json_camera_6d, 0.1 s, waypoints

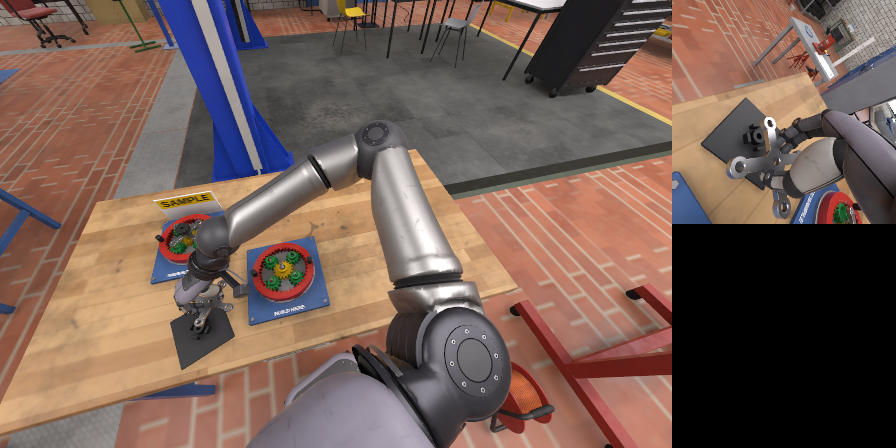R -273 170 490, 0 58 81, -88 38 -28, 25, tips 12 19 104, 19 58 105, 6 57 105, -9 36 47. Base. Head -35 54. Camera 589, 0 -59 -81
{"arm": {"position": [-0.273, 0.170, 0.490], "rotation": [0.471, 0.716, -0.516, -0.882, 0.382, -0.275], "gripper": 0.025, "thumb": [0.012, 0.019, 0.104], "index": [0.019, 0.058, 0.105], "middle": [0.006, 0.057, 0.105], "ring": [-0.009, 0.036, 0.047]}, "base": [0.000, 0.000, 0.000], "head": [-0.611, 0.944]}

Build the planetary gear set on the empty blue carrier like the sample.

{"arm": {"position": [-0.163, 0.106, 0.537], "rotation": [0.335, 0.764, -0.552, -0.942, 0.271, -0.196], "gripper": 0.010, "thumb": [0.012, 0.033, 0.101], "index": [0.019, 0.051, 0.104], "middle": [0.005, 0.051, 0.103], "ring": [-0.009, 0.036, 0.047]}, "base": [0.000, 0.001, 0.001], "head": [-0.605, 0.941]}
